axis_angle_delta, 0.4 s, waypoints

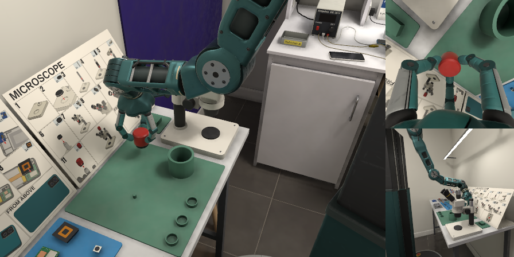R 476 52 76, 1 0 -100, -56 83 0, 39, tips 0 -28 152, 24 14 152, -24 14 152. Base. Camera -138 462 677, 55 -55 -63, -72 -69 -1

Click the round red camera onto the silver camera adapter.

position: -2.5 -4.7 13.5; rotation: -0.08 -0.02 1.00 2.7; gripper: 2.4; thumb: 0.0 2.3 -1.1; index: -3.0 -1.7 -1.8; middle: 3.0 -1.7 -1.8
base: 0.0 0.0 0.0
